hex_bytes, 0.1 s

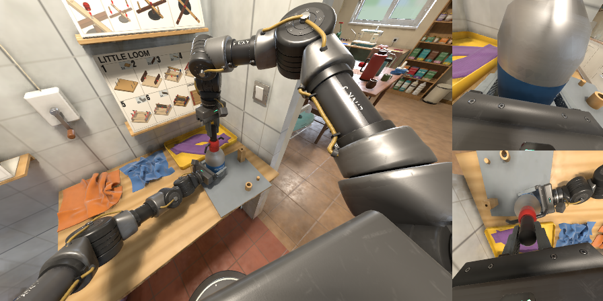R -55 384 499, -1 100 0, -70 0 -71, 29. L -47 604 509, 64 17 75, 76 0 -65, 92. Base. Head -22 45. Camera 669, 0 70 71, 100 0 0

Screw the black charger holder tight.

8008008008018008E2C7780080080080080080045D800800800800800
